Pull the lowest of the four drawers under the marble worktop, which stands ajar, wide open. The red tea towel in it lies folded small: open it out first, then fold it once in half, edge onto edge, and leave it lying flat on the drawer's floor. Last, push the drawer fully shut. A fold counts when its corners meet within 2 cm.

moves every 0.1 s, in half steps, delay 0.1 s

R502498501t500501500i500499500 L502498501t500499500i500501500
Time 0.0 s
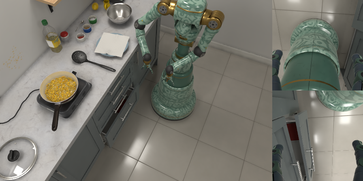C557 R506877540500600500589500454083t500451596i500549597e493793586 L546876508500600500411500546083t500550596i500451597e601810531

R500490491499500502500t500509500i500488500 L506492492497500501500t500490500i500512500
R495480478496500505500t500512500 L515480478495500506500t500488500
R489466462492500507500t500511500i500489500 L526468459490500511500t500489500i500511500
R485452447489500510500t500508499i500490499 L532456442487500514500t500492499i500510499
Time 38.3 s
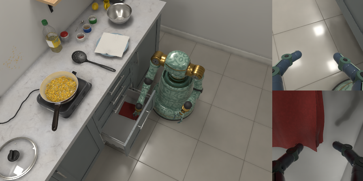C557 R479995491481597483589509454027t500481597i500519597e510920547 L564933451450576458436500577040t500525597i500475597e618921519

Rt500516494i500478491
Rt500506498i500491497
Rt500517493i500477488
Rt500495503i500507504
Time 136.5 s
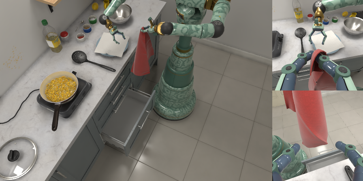C557 R462766518562553443432500426044t500472596i500528597e474727591 L497719493430547553564508577000t500500597i500492599e591705473

hold
L504498505e494532499
Re500500496 Le487558500
Le484566505
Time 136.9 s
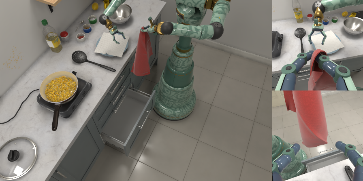C557 R462766518562554443432500426044t500472596i500528597e474727591 L497719493430547554564508577000t500500597i500492599e590711472

Le478566511
Le473566517
Le470564523
Le468556526
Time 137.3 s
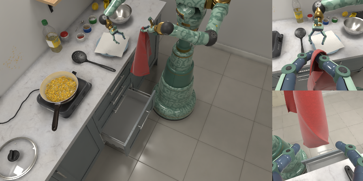C557 R462766518562554443432500426044t500472596i500528597e474727591 L497719493430547553564508577000t500500597i500492599e585725476

Le462554534
Le458552541
Le455546546
L504498500e452538552
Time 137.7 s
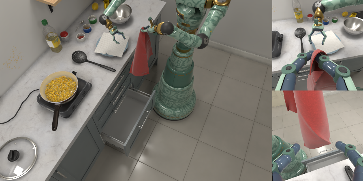C557 R462766518562554443432500426044t500472596i500528597e474727591 L497719493430547554564508577000t500499597i500492599e577736484

Le462524541
hold
L504498502
hold
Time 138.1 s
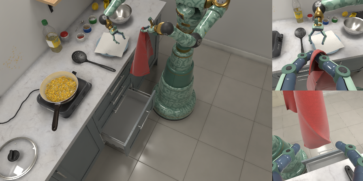C557 R462766518562553443432500426044t500472596i500528597e474727591 L497719493430547553564508577000t500499597i500492599e572740489

hold
hold
hold
R504498502500498500500e503514495
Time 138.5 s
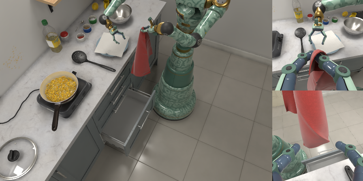C557 R462766518562553443432500426044t500472596i500528597e474727591 L497719493430547553564508577000t500499597i500492599e572740489

Re506528494
Re509536496
Re512542495
Re514548491
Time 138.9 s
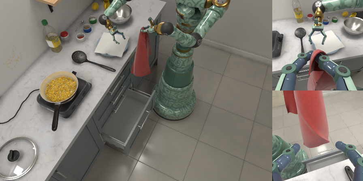C557 R462766518563553443433500426044t500472596i500528597e476733591 L497719493430547553564508577000t500499597i500492599e573740489

Re516554486
Re519556481
Re522556475
Re524556467
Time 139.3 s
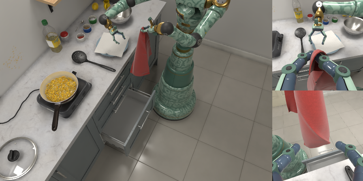C557 R462766518563553443433500426044t500472596i500528597e480745588 L497719493430547553564508577000t500499597i500492599e572740489

Re526552459
Re525548452
Re525542448
Re525536445
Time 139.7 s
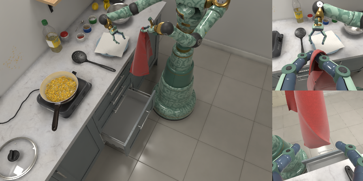C557 R462766518563553443433500426044t500472596i500528597e486756579 L497719493430547553564508577000t500499597i500492599e573740489

Re516520461
hold
hold
hold
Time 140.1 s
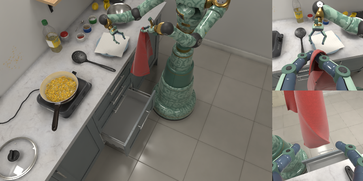C557 R462766518563553443433500426044t500472596i500528597e488758575 L497719493430547553564508577000t500499597i500492599e572740489

hold
hold
R510502498496506498500t500501500i500498500 L504498497500492500500
R518508496493510496500t500507500i500489499e514514512 L502496496500484500500
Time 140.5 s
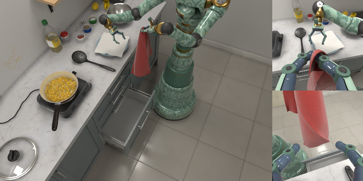C557 R462766518562552442432500427044t500473596i500527597e489759575 L497719492429547552562507578000t500499597i500492599e573740489

R522510496491514495500t500501500i500499500e517516523 L502494496500478500500
R522512496491516495500t500509499i500488498e517516527 L500494496499474502500
R523514494491516495500t500498500i500503500e520516526 L501494494499474502500
R524514492489514494500e525520518 L499494493500474500500
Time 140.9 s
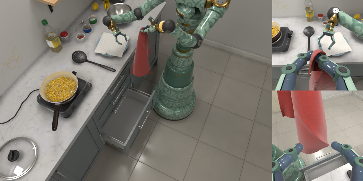C557 R467769517557546432424498435029t500479596i500519596e493763581 L496718491420547538547508588000t500499597i500492599e574742489

R524512492489514494500i500506501 L499494493500474500500
R524512492491516495500 L501494494502474501500
R524514492491516495500 L500494496502474501500
R526514493489516494500 L498492495500472500500
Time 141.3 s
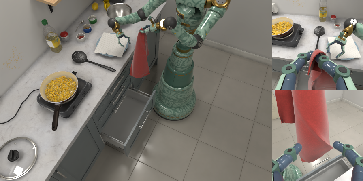C557 R471772515550539423417497444039t500475596i500525597e500769583 L495718489414547522529507596000t500499597i500492599e575744489

R526512493489516494500 L498492495500472500500
R523512494489516494500 L501494494500474500500
R523514494491516495500 L501494494500474500500
R524514492491516495500 L498494495500474500500
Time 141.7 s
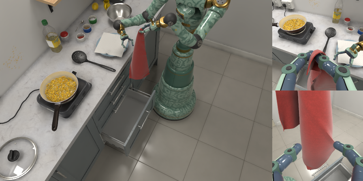C557 R476775513542531414411497455039t500475596i500525597e509774585 L495717487412547504509507599000t500499596i500492599e574744490

R524514492489514494500 L498494495500474500500
R524514492489514494500 L498494495500474500500
R524514492491516495500 L498494495499474502500
R524514492491516495500 L499494493499474502500
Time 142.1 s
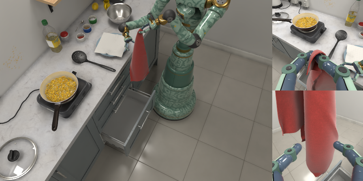C557 R480779511533523408406498466040t500475596i500525597e519777585 L493716485412547487489507599000t500499596i500492599e572743492

R524512492489516494500 L498494495500474500500
R523512494489514494500 L498492495500474500500
R518510496493512496500 L500494496500480500500
R514506496495508497500 L501496498498486499500e498488495
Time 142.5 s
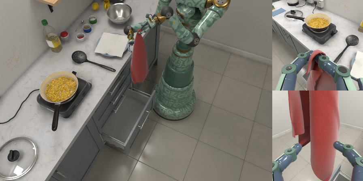C557 R484781509523515404403500476040t500475596i500525597e528779584 L492715483416547472471507596000t500499596i500492599e570742493

R510502498
R504500500499502502500 L504498500500498500500
hold
R504498502500500500500
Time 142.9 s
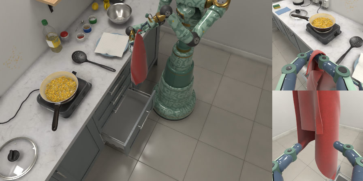C557 R485782509521514403402499478040t500475596i500525597e530780584 L492715483417547469468508595000t500499596i500492599e570741492

hold
hold
hold
hold
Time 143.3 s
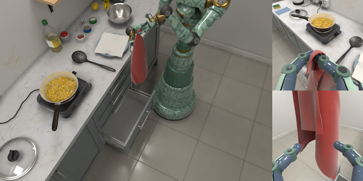C557 R485782509522514403402500478040t500475596i500525597e530780584 L492714483417547469468507595000t500499596i500492599e570741492

hold
hold
hold
hold
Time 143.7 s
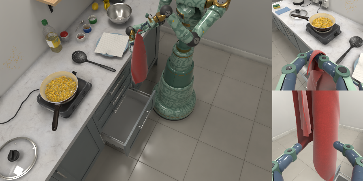C557 R485782509522514403402500478040t500475596i500525597e530780584 L492714483417547469468507595000t500499596i500492599e570741492

hold
hold
hold
hold
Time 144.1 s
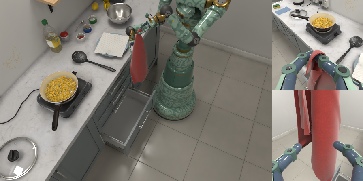C557 R485782509522514403402500478040t500475596i500525597e530780584 L492714483417547469468507595000t500499596i500492599e570741492

hold
hold
hold
hold
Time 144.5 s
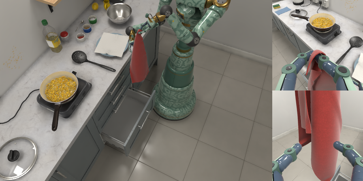C557 R485782509522514403402500478040t500475596i500525597e530780584 L492714483417547469468507595000t500499596i500492599e570741492

hold
hold
hold
hold
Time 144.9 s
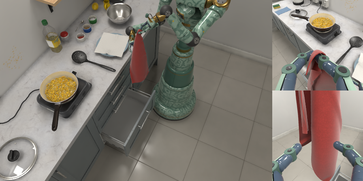C557 R485782509522514403402500478040t500475596i500525597e530780584 L492714483417547469468507595000t500499596i500492599e570741492

hold
hold
hold
hold
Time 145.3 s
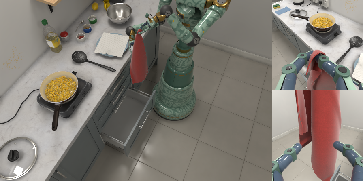C557 R485782509522514403402500478040t500475596i500525597e530780584 L492714483417547469468507595000t500499596i500492599e570741492

hold
hold
hold
hold
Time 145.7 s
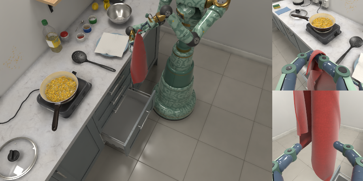C557 R485782509522514403402500478040t500475596i500525597e530780584 L492714483417547469468507595000t500499596i500492599e570741492

hold
hold
hold
hold
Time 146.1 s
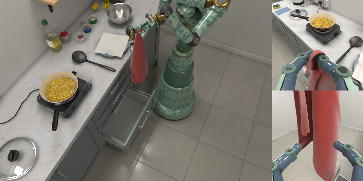C557 R485782509522514403402500478040t500475596i500525597e530780584 L492714483417547469468507595000t500499596i500492599e570741492

hold
hold
hold
hold
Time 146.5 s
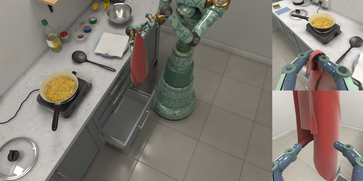C557 R485782509522514403402500478040t500475596i500525597e530780584 L492714483417547469468507595000t500499596i500492599e570741492

hold
hold
hold
hold
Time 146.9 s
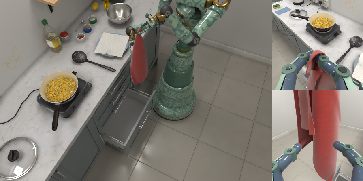C557 R485782509522514403402500478040t500475596i500525597e530780584 L492714483417547469468507595000t500499596i500492599e570741492

hold
hold
hold
hold
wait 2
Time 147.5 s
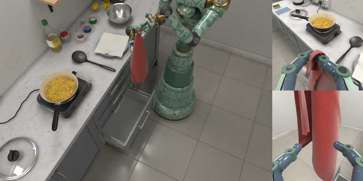C557 R485782509522514403402500478040t500475596i500525597e530780584 L492714483417547469468507595000t500499596i500492599e570741492

hold
hold
hold
hold
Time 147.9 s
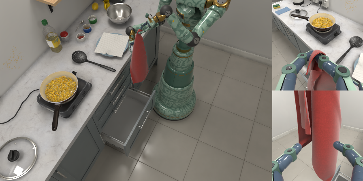C557 R485782509522514403402500478040t500475596i500525597e530780584 L492714483417547469468507595000t500499596i500492599e570741492

hold
R506484492
R511472483t500505500i500495500
R513474475i500493499
R514482473i500496500
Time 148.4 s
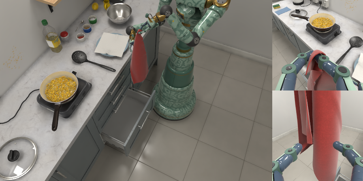C557 R486778506522514403402500478033t500478596i500522597e529780582 L492714483417547469468507595000t500499596i500492599e570741492

R511490474t500506499i500491498
R509498478t500501500i500500501
R507500488i500501500
Rt500498501
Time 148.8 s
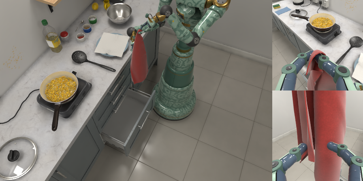C557 R488777501522514403402500478027t500481596i500518597e529780580 L492715483417547469468507595000t500499596i500492599e570741492

Ri500502500
Rt500505500i500495500
R502498501i500496500
Rt500506500i500495500
Rt500505500i500495500
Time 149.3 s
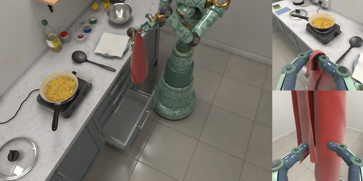C557 R488777501522514403402500478020t500485596i500516597e529780579 L492714483417547469468507595000t500499596i500492599e570741492

Rt500505500
Rt500505500i500495500
Rt500505500i500495500
Rt500505500i500495500
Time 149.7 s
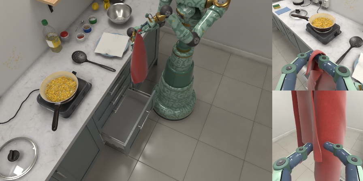C557 R488777501522514403402500478009t500491596i500511597e529780579 L492714483417547469468507595000t500499596i500492599e570741492

Rt500505500i500495500
Rt500505500i500495500
Rt500505500i500495500
Rt500505500i500495500
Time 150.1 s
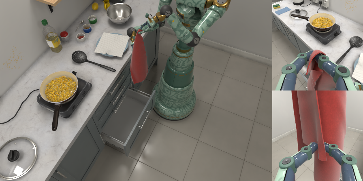C557 R488777501522514403402500478000t500496597i500506597e529780579 L492714483417547469468507595000t500499596i500492599e570741492

Rt500506500i500494500
Rt500506499i500493499
Ri500491498
Rt500508496i500490495
Rt500515492i500480489
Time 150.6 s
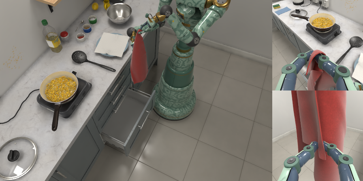C557 R488777501522514403402500478000t500496599i500506599e529780579 L492714483417547469468507595000t500499596i500492599e570741492

Rt500521487i500473482
Rt500522486i500471480
hold
hold
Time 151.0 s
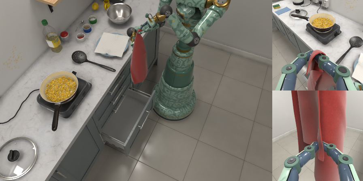C557 R488777501522514403402500478000t500498598i500505598e529780579 L492714483417547469468507595000t500499596i500492599e570741492

hold
hold
hold
hold
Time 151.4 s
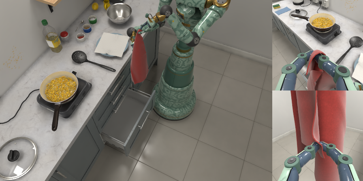C557 R488777501522514403402500478000t500498598i500505598e529780579 L492714483417547469468507595000t500499596i500492599e570741492

hold
hold
hold
hold
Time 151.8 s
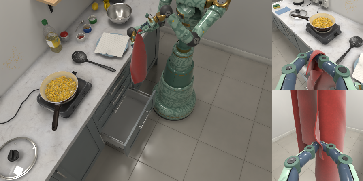C557 R488777501522514403402500478000t500498598i500505598e529780579 L492714483417547469468507595000t500499596i500492599e570741492

hold
hold
hold
hold
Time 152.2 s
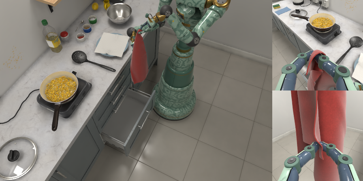C557 R488777501522514403402500478000t500498598i500505598e529780579 L492714483417547469468507595000t500499596i500492599e570741492

hold
hold
hold
hold
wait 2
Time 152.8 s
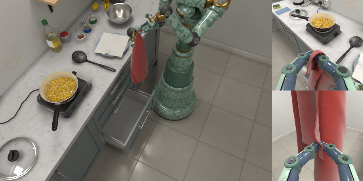C557 R488777501522514403402500478000t500498598i500505598e529780579 L492714483417547469468507595000t500499596i500492599e570741492

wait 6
R499486502505496503500 L512506495502508501500
R494474503509490505500 L523512487502516501500
R488466505512486507500 L531518480501524503500
R486460506514484507500 L533522477503528504500
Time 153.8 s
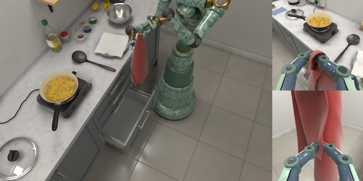C557 R486773501527520406404498472000t500498598i500505598e523779580 L496717481414546478479506598000t500499596i500492599e575744490

R486458506515484510500 L535522478503528504500
R486458506515484510500 L535522478503528504500
R486456504516482508500 L535524478504530502500
R486456504514482507500 L535524476504530502500
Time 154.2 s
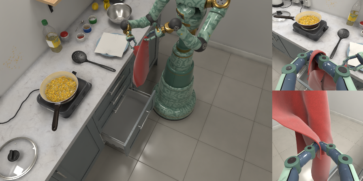C557 R482764502537533413409496459000t500498598i500505598e510774579 L502723476411545499500504600000t500499596i500492599e583749487

R484458505514484507500 L535522476503528504500
R485458503516484508500 L535522476503528504500
R486456504515482510500e446466478 L535522478503530504500
R486458506515484510500 L535522478503530504500
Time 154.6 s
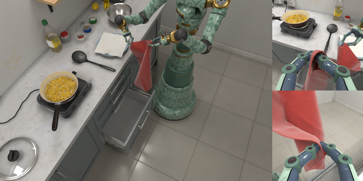C557 R478756503545545423415495448000t500499597i500506599e497767576 L509728471412542519522502598000t500499596i500492599e590751485

R486458504516484508500 L535522476504528502500
R486456504514482507500t500518488 L535522478504528502500
R486458506514482507500e451448485 L535522478503530504500
R488458505516484508500e451440494 L535522478503530504500
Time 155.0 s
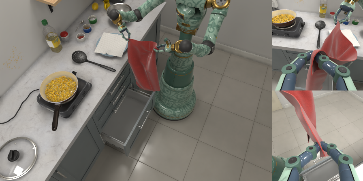C557 R475747504551556435423497437000t500500597i500506599e487757573 L516733466417540539543500590000t500499596i500492599e593750483

R489458503515484510500e453436495 L535522478503528504500
R487460502513484509500e459438492 L532522478503526504500
R491468504512488507500e471450491 L525516484502522501500
R494478506509492505500e482466491 L519510490500514500500
